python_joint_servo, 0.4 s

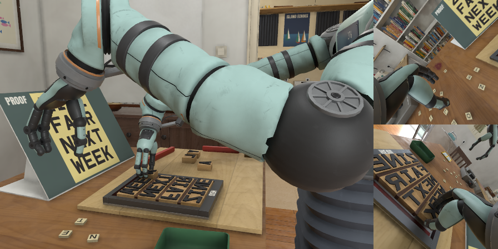R joints 76 15 -64 41 121 -69 -44, 576 36 54, 0 -1 -100, 0 100 -1, 32, tips 13 16 104, 17 61 105, 4 61 105. L joints 39 55 -8 98 78 -98 53, 570 364 201, 0 0 -100, -100 0 0, 48, tips 13 -9 105, 18 -70 105, 4 -70 105. Torso joints 236. Base. Camera 261 720 313, 28 -94 -17, -96 -29 0
right.servo_j([1.331, 0.261, -1.121, 0.718, 2.119, -1.201, -0.773])
right.gripper.move(0.032)
right.move_thumb(0.013, 0.016, 0.104)
right.move_index(0.017, 0.061, 0.105)
right.move_middle(0.004, 0.061, 0.105)
left.servo_j([0.685, 0.967, -0.148, 1.712, 1.366, -1.718, 0.919])
left.gripper.move(0.048)
left.move_thumb(0.013, -0.009, 0.105)
left.move_index(0.018, -0.070, 0.105)
left.move_middle(0.004, -0.070, 0.105)
torso.move(0.236)
base.move(0.000, 0.000, 0.000)

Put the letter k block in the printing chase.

right.servo_j([1.331, 0.260, -1.121, 0.716, 2.119, -1.201, -0.773])
right.gripper.move(0.038)
right.move_thumb(0.013, 0.013, 0.105)
right.move_index(0.018, 0.065, 0.105)
right.move_middle(0.004, 0.064, 0.105)
left.gripper.move(0.049)
left.move_index(0.018, -0.069, 0.105)
